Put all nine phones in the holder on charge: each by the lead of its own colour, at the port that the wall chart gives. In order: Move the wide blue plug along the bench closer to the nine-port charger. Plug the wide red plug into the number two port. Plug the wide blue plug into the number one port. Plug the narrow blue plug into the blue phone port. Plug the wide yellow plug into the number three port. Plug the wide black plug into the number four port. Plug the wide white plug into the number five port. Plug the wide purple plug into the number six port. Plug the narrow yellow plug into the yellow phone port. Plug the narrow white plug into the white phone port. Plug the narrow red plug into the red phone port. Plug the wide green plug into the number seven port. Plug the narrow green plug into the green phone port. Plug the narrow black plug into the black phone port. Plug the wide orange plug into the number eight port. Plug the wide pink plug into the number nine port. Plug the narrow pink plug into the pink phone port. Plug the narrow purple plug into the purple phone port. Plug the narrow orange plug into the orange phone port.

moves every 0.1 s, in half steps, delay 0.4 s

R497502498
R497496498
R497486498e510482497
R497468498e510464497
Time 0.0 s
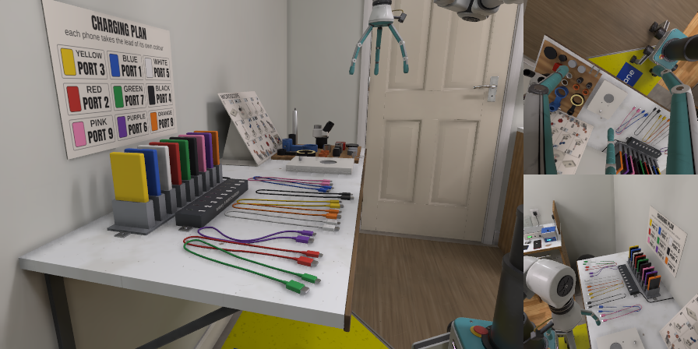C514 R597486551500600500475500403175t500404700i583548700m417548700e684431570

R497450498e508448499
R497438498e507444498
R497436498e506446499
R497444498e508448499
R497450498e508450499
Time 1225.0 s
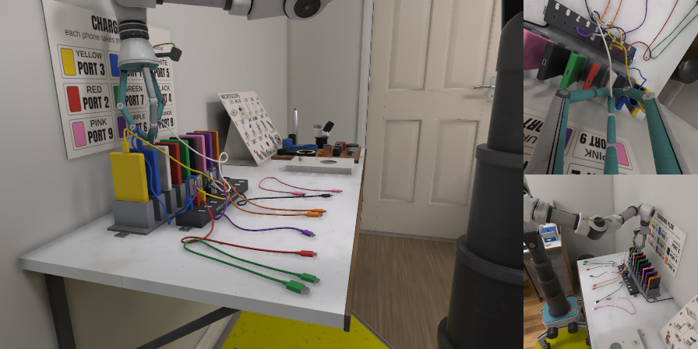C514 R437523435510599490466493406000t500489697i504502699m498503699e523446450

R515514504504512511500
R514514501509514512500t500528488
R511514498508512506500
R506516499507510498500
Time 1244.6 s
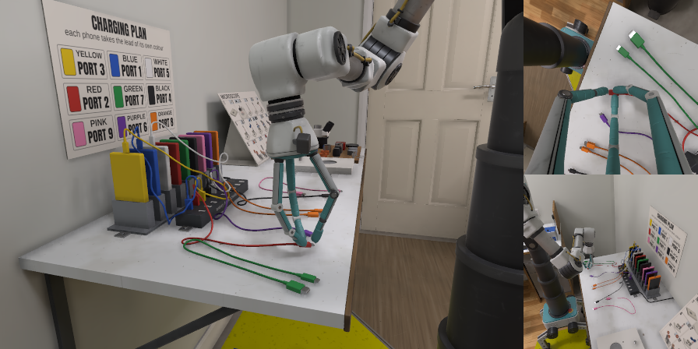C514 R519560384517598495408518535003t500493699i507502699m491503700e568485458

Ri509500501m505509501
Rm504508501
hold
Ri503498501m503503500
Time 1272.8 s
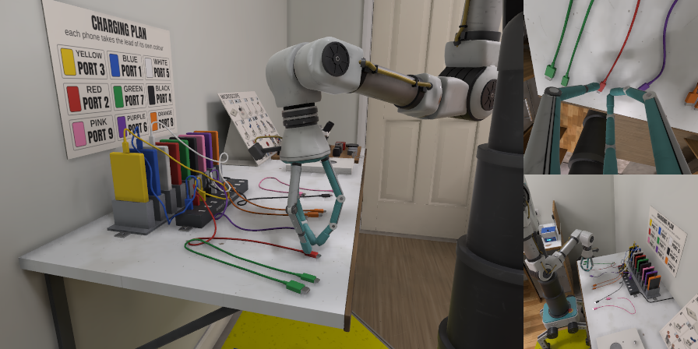C514 R523564388513599492553500584015t500469700i505502699m495502698e601503422

hold
R503504500
R501504498
hold
R501502498t500499500
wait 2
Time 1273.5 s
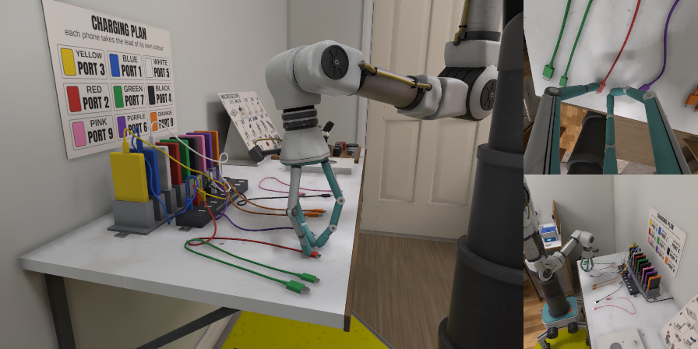C514 R523565387513599492553500585015t500469699i505502699m495502698e601503422

R502502501
hold
Rt500501500
hold
R503500502
R503496502
R504496505
R505498506
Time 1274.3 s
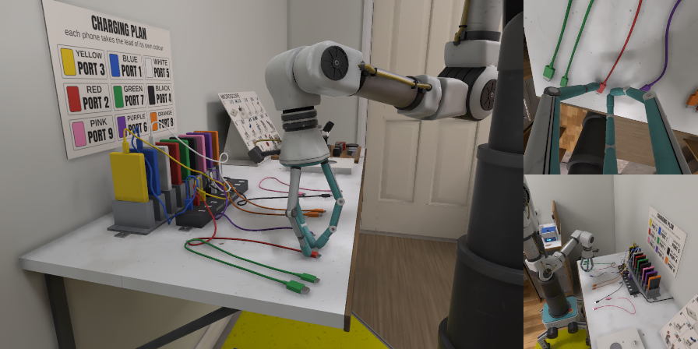C514 R523565387513599492553500585015t500469699i505502699m495502698e601503421

R505504506
R505506504
R503508502
hold
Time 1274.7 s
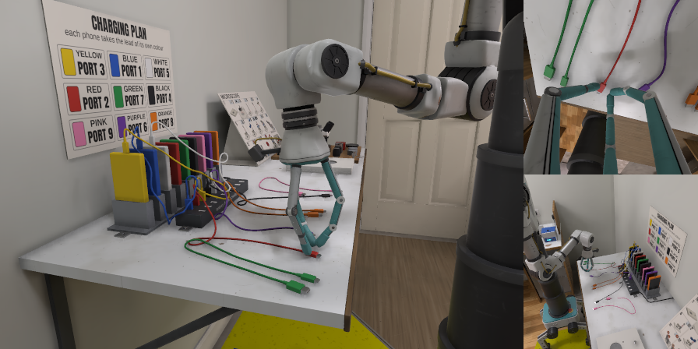C514 R523564388513599492553500585015t500469699i505502699m495502698e601503422

Rt500499500
hold
hold
R502504501t500499501
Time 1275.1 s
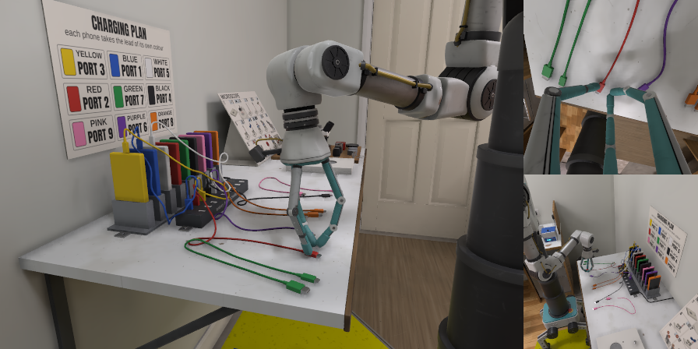C514 R523565388513599492553500585015t500469699i505502699m495502698e602503422

R501504498
hold
R501504498t500499501
R501504498
R501504498
Rt500502499
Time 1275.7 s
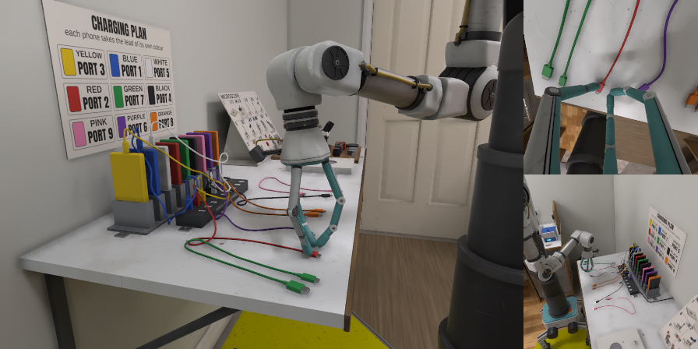C514 R523565388513599492553500585015t500469700i505502699m495502698e601503422

Rt500503498
R502504501t500504497
hold
Rt500501500
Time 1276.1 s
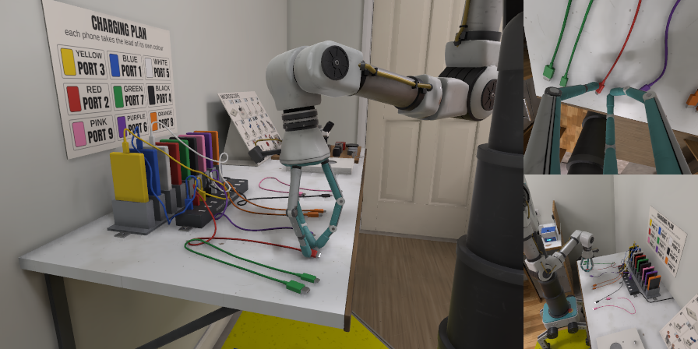C514 R523565387513599492553500585016t500468700i505502699m495502698e601503421

Rt500498503
Rt500497503
Rt500496503
Rt500496502
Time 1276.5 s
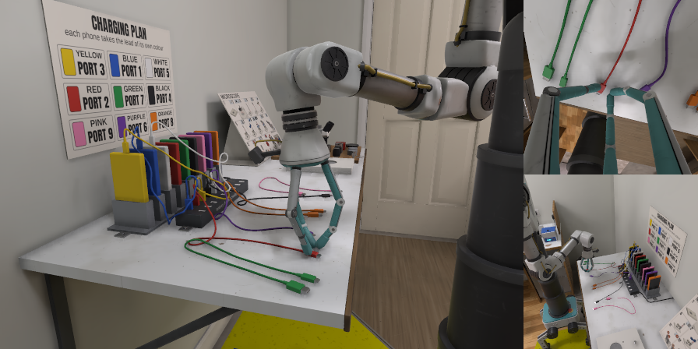C514 R523565387513599492553500585014t500471698i505502699m495502698e601503421

R501502498t500499500
R500502497t500502498
Rt500503497
R500500497t500501499
hold
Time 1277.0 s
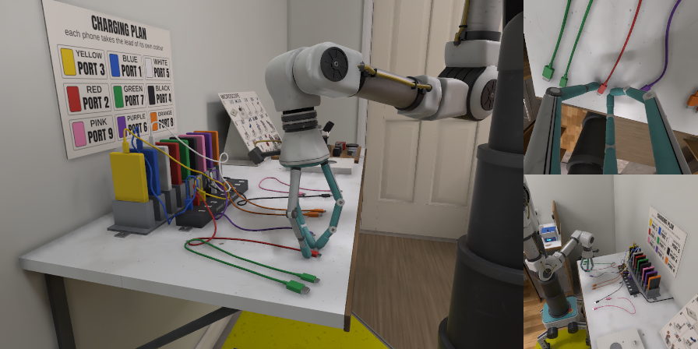C514 R523565387513599492553500585017t500466702i505502699m495502698e601503421

R501500498
hold
hold
hold
